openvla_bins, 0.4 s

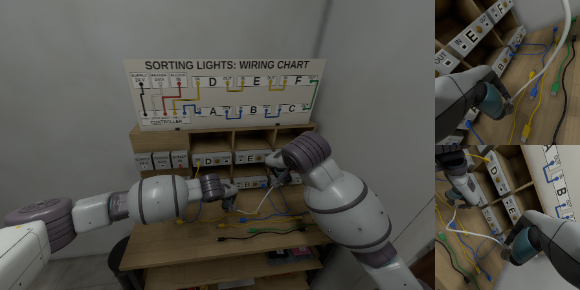R 250 132 612, 44 69 58, -37 -45 81, 4, tips 22 40 153, 25 72 155, 9 56 78. L 51 292 753, -3 84 55, -54 45 -71, 2, tips 22 -43 153, 25 -74 155, 9 -56 79. Base. Head 0 29. Camera 694, 0 -88 -48

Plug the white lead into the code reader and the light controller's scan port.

108 141 119 128 106 117 0 128 128 128 128 128 128 128 128 128 102 121 88 143 98 152 0 128 128 128 128 128 128 128 128 128 128 128 128 128 128
